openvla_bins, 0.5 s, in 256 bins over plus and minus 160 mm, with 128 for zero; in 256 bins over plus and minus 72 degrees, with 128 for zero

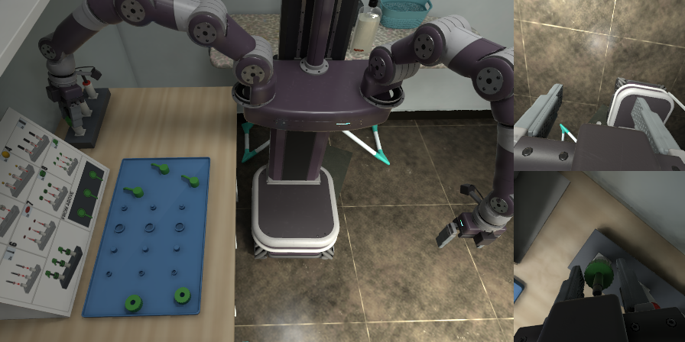R -559 -159 1024, -18 73 66, -76 -53 38, 45. L 552 192 921, -1 59 81, -100 -1 0, 94. Base. Camera 1633, 1 -59 -81

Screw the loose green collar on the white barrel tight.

128 128 128 128 115 112 77 128 128 128 128 128 128 255 128 128 128
